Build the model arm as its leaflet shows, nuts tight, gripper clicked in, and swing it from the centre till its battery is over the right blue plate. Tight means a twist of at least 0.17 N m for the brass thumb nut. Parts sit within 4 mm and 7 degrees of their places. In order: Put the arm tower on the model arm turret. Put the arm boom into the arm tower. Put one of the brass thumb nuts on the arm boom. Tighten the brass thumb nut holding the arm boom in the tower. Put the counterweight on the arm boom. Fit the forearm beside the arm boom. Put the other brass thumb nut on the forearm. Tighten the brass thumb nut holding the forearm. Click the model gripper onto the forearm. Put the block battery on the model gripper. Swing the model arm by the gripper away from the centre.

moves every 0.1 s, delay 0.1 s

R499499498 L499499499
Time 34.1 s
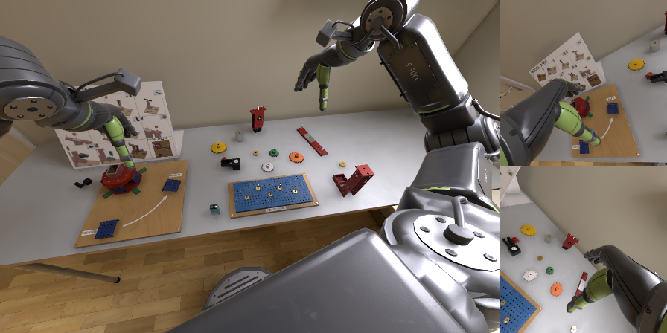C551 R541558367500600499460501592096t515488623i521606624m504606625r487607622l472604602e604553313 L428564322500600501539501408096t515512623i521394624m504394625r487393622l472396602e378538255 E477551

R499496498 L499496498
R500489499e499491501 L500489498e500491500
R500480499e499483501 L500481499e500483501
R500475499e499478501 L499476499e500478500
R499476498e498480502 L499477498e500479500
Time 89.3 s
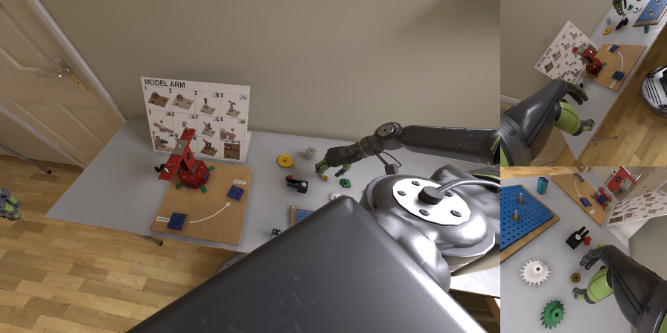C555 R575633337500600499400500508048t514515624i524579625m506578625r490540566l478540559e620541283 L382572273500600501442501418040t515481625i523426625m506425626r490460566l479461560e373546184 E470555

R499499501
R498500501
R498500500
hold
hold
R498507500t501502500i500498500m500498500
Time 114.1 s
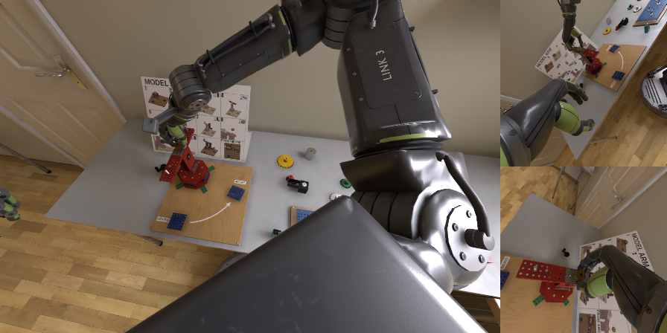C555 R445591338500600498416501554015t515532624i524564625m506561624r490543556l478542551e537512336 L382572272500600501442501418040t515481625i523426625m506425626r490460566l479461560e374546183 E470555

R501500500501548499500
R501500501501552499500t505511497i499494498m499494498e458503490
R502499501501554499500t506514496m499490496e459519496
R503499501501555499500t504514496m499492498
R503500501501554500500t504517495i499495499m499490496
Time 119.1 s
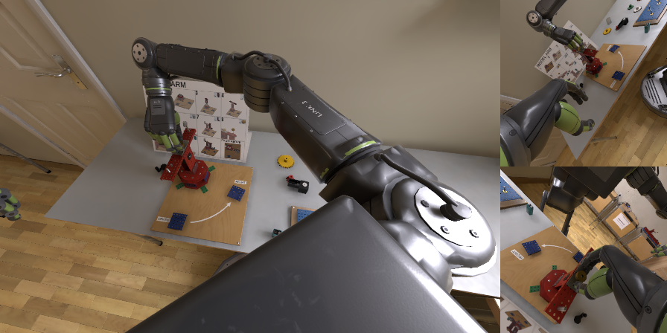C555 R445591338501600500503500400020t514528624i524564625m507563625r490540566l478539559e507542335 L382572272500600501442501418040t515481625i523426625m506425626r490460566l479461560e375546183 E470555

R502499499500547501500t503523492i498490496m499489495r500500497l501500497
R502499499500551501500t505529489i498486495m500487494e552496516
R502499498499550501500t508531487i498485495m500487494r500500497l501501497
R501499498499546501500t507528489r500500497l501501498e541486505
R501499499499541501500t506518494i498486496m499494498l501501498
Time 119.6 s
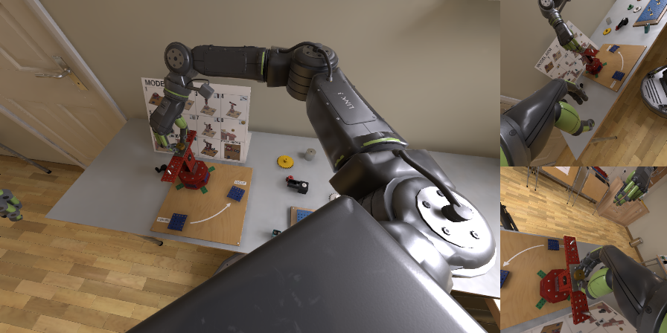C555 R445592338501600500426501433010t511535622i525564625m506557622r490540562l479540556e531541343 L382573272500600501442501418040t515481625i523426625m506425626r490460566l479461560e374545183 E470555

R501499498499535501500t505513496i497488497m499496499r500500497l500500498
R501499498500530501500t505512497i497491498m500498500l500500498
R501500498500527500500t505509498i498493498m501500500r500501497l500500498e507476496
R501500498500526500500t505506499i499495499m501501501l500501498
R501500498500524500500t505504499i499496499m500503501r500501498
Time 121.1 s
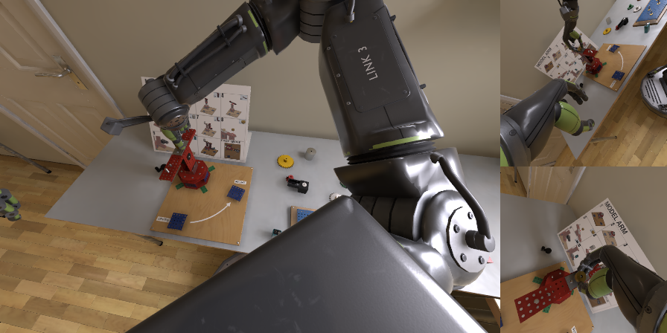C555 R445591339500600499461500592015t511531623i524562625m506561624r490543557l478542551e525509332 L382572272500600501442501418040t515481625i523426625m506425626r490460566l479461560e374546183 E470555

R503500501500555499500
R502500500501554499500t503513496i499494498
R501500499501550499500t502514496i499493498
R501500499500531499500i499493498e476508489
R502500500500512499500t507513497i499493498
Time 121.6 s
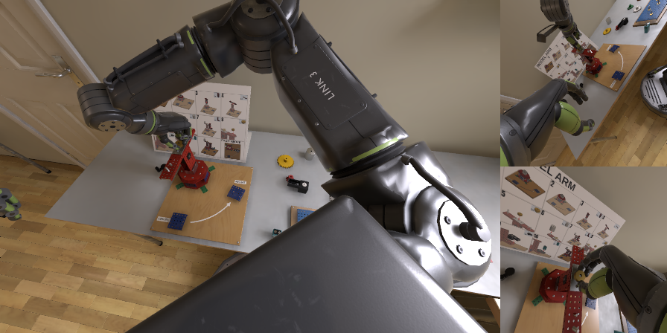C555 R445591339500600500552500585012t510533623i524563625m506558623r490543556l478542551e505518328 L382572273500600501442501418040t515481625i523426625m506425626r490460566l479461560e375546184 E470555

Rt507512497
hold
Rt505508498i499495499m500497499
R501500500500499500500t502503500i499498500m500499500
R501500501t500499500i500501500m500501500
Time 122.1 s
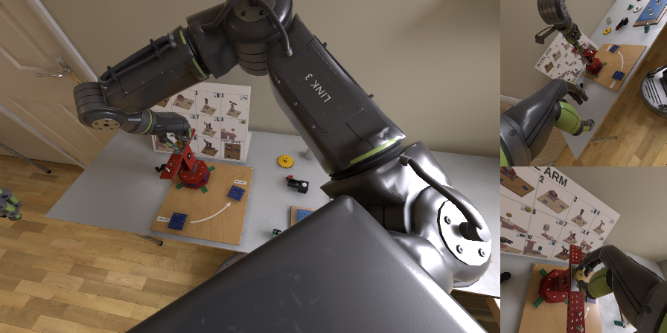C555 R445591339500600500556500583012t510533623i524563625m506558623r490543556l478542551e502518327 L382572273500600501442501418040t515481625i523426625m506425626r490460566l479461560e374546184 E470555

R502499501501497500500t500497500i500504500m500503500
R502499500501491500500t500494500i500506500m500505500
R501498500500473500500
R501498500500454500500m500503500
R501498500500445500500e541491516
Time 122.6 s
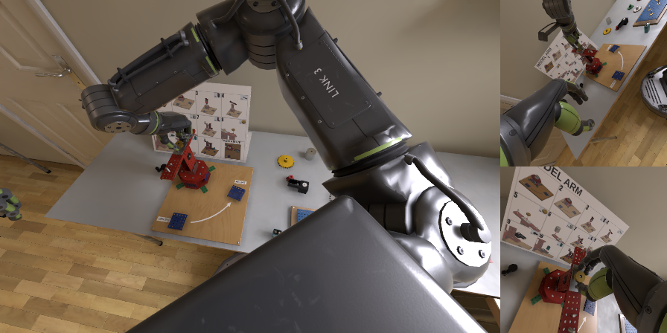C555 R445591339500600500529500596023t510528623i524568625m506563624r490543556l478542551e507516328 L382572273500600501442501418040t515481625i523426625m506425626r490460566l479461560e375546184 E470555

R501498499500444500500i500499500
R501498499500444500500t501500500m500501500r500500501l500500501e547501516
R501498499500445500500i500499500m500502500r500499502
R501498500500450501500t503499501i500501500m500503501r500498504l501498505e540509512
R501498500500456501500t503498501m501503501r500500504l500499503e529504506
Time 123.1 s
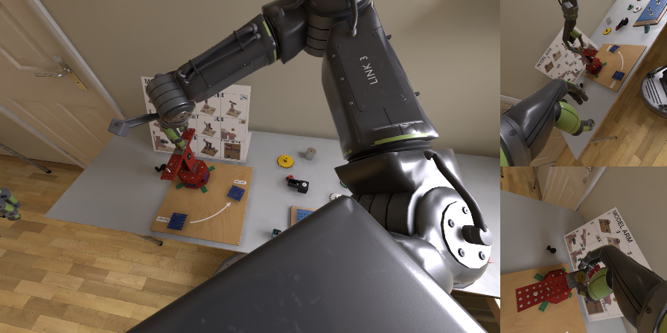C555 R445590339501600500432501574024t511527623i524567625m506566624r490542558l478542552e530515337 L382572272500600501442501418040t515481625i523426625m506425626r490460566l479461560e374546183 E470555

R501498500500460501500t503498501m501503501r500500504l501497504
R500498500500464501500r500500503l501498503
R501499500500467501500m500501501
R501499500500468500500t501499500r500500502l500500502e505518506
R502499501500468500500r500500502
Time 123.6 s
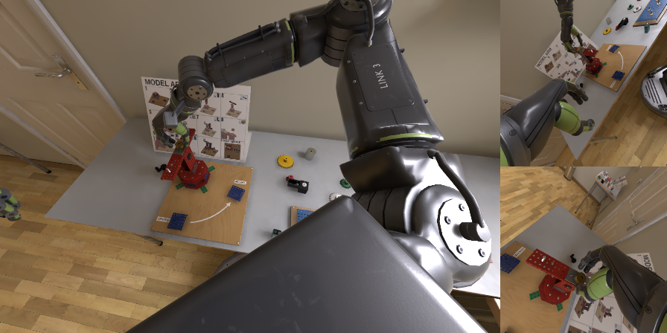C555 R444590338500600500401500512029t514525624i524569625m506569625r490541563l479538558e542521340 L382572272500600501442501418040t515481625i523426625m506425626r490460566l479461560e374546183 E470555

R501499500500466500500
R502500500500462500500r500499501l500501501
R502500499500457500500r500499501e478530504
R502500499500451500500
R501499499500447500500e455518495
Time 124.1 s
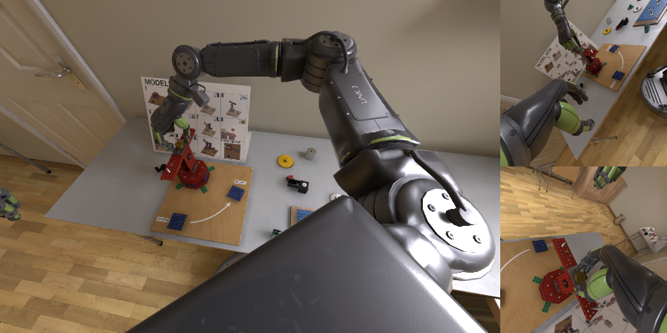C555 R444590338501600499418500443030t515524624i524569625m506569625r490541565l478539559e538536343 L382572272500600501442501418040t515481625i523426625m506425626r490460566l479461560e374546183 E470555

R501499499500445500500
R501500499501443500500
R502502499501443500500e439501475
R502501499501456500500
R502499500501479499500
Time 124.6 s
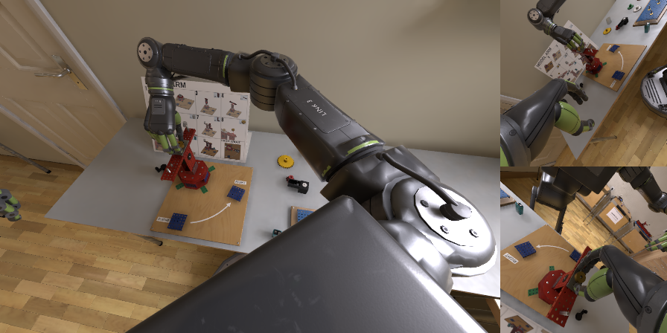C555 R445590338499600499506499400030t515524624i524569625m506569625r490540566l478539560e511542336 L382572272500600501442501418040t515481625i523426625m506425626r490460566l479461560e375545183 E470555

hold
hold
R502499500501500500500
hold
hold
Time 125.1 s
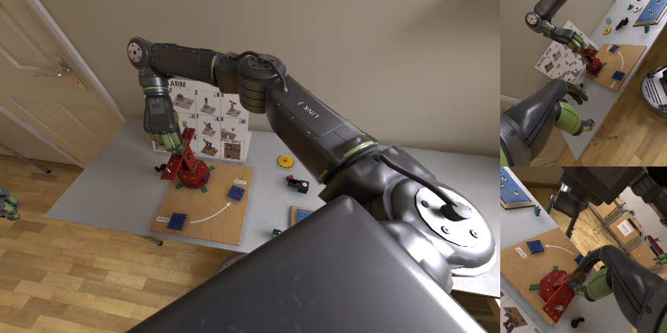C555 R445590338500600499516499401030t515524624i524569625m506569626r490540566l478539560e504542333 L382572272500600501442501418040t515481625i523426625m506425626r490460566l479461560e374545183 E470555

R502500499t500504500i499496500
hold
R503500500500502500500t500504500i500496500
R502500500500505500500t500499500i500501500
R502500500500512500500t501506499i500498500m500495499l501500499
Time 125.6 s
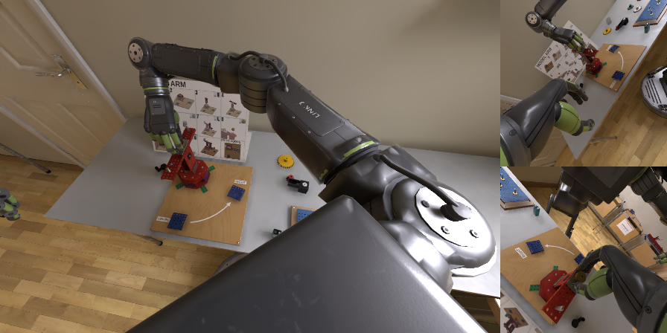C555 R445590338500600500514500401025t515527624i524565625m506570626r490540566l478539560e505542334 L382572272500600501442501418040t515481625i523426625m506425626r490460566l479461560e375545183 E470555

R502499500500521500500r500500499l501500498
R501499500500535500500t501508498i500497499m500494498r500500498e537498515
R501499500500547500500t502508498r500500497l500500498
R502499499500551501500t504510498i499495499m500496499
R502499498500551501500t504510498e549492511
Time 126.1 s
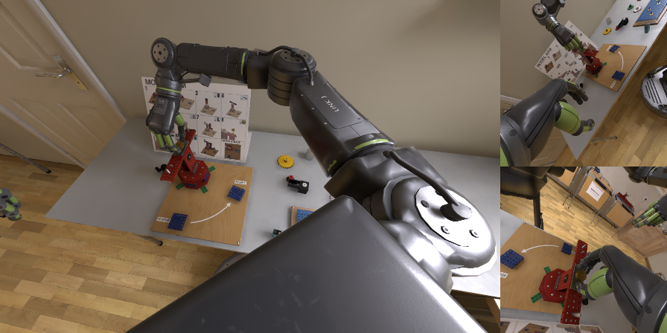C555 R445591338501600500455501411020t512530623i524564625m506565624r490540563l479539557e520542340 L382572272500600501442501418040t515481625i523426625m506425626r490460566l479461560e375546183 E470555

R501499498500546501500t503511498i499495499m499495499r500501499l500500499
R500499499500540501500t502511497i499496499m499492498e530481501
R500499500499535501500t502512497i499496499m499491497r499501499l500501499
R501500500499531501500t503513496m500490496r499500498l500501498
R502500501500527501500t504515495r500500498
